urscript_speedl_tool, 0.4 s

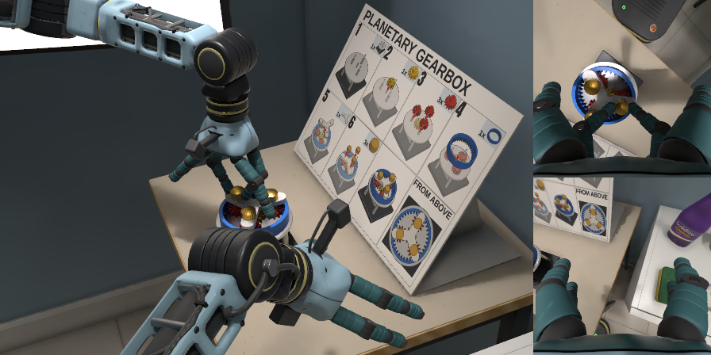R 65 600 580, 56 68 47, 65 0 -76, 112, tips 19 -74 127, 19 75 127, -19 74 127, -19 -74 127. L -100 656 848, -6 99 -11, -84 1 54, 112, tips 19 92 115, 19 -83 121, -19 -16 131, -19 15 130. Base. Camera 763, -4 59 80, 100 7 0

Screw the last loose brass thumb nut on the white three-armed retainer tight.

speedl(in_tool([0.000, 0.000, 0.000, 0.00, 0.00, 0.00]), a=5) # right
rq_move(0) # right
set_thumb([0.000, 0.000, 0.000]) # right
set_index([0.000, 0.000, 0.000]) # right
set_middle([0.000, 0.000, 0.000]) # right
set_ring([0.000, 0.000, 0.000]) # right
speedl(in_tool([-0.014, 0.032, -0.003, -0.28, 0.00, 2.10]), a=5) # left
rq_move(0) # left
set_thumb([0.000, 0.000, 0.000]) # left
set_index([0.000, 0.000, 0.000]) # left
set_middle([0.000, 0.000, 0.000]) # left
set_ring([0.000, 0.000, 0.000]) # left
set_base([0.000, 0.000, 0.000])
